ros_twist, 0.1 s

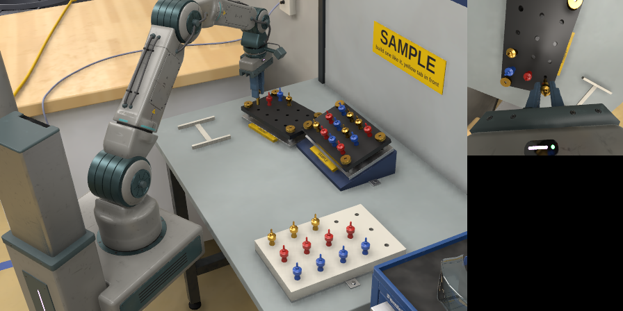R 661 53 905, 0 0 -100, -100 -6 0, 18. Base. Camera -667 -939 1782, 64 53 -55, 60 -80 -7

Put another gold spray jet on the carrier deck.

twist: {linear: {x: 0.004, y: -0.001, z: -0.064}, angular: {x: 0.00, y: 0.00, z: 0.00}}
gripper: {position: 0.000}
cmd_vel: {linear: {x: 0.000, y: 0.000}, angular: {z: 0.00}}
